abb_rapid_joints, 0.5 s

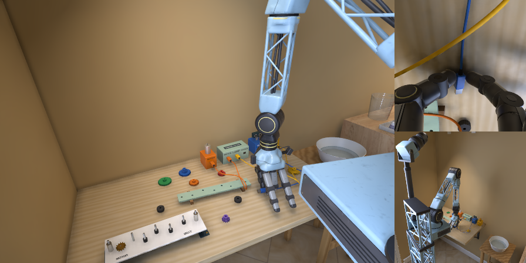R joints -21 43 3 134 -28 4 -135, 454 175 24, -2 0 -100, -99 -10 2, 14, tips 0 -18 176, 30 122 159, 0 19 179, -30 123 159. Torso joints 586. Camera -198 491 610, 90 -9 -43, -14 -99 -7
MoveAbsJ [-21.0,43.4,3.0,134.4,-28.2,3.6,-134.7], vmax, fine, tool0;
g_MoveTo 14.0;
Set_thumb [0.0,-18.4,176.1];
Set_index [30.3,122.3,159.1];
Set_middle [0.0,18.8,178.9];
Set_ring [-30.3,122.6,158.9];
Set_torso [586.3];

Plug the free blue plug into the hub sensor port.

MoveAbsJ [-20.4,44.1,3.4,134.0,-28.3,4.1,-134.8], vmax, fine, tool0;
g_MoveTo 0.0;
Set_thumb [0.0,8.0,163.1];
Set_index [30.3,112.8,166.6];
Set_middle [0.0,-20.3,157.4];
Set_ring [-30.3,112.8,166.6];
